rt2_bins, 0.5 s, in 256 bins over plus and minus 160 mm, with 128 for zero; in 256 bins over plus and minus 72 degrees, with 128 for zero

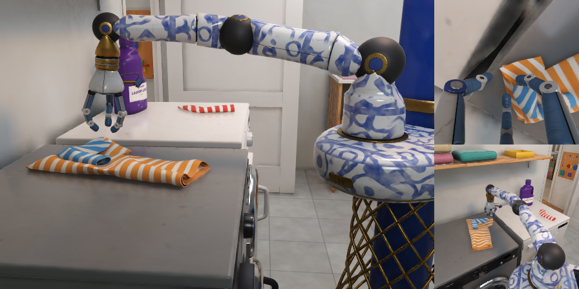R 501 -511 915, 7 -8 -99, 58 81 -2, 43, tips 0 -36 147, 23 13 147, -22 13 147. Camera 962 535 1181, -60 -75 -28, -78 63 -1

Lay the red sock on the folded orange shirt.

0 122 128 145 129 129 128 177 128 128 128 128 128 128 128 128 128
